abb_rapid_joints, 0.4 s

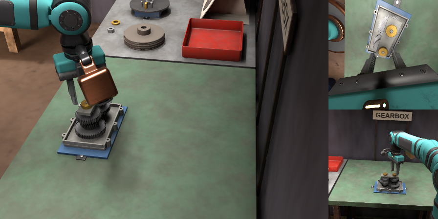R joints 19 -6 105 0 81 75, 569 -176 971, 0 0 -100, 100 -7 0, 46. Camera 379 -986 1563, 35 70 -62, 89 -46 -1
MoveAbsJ [19.1,-5.7,104.6,0.2,80.9,74.8], vmax, fine, tool0;
g_MoveTo 45.6;

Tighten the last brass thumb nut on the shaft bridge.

MoveAbsJ [22.1,-6.4,98.0,0.2,88.2,71.9], vmax, fine, tool0;
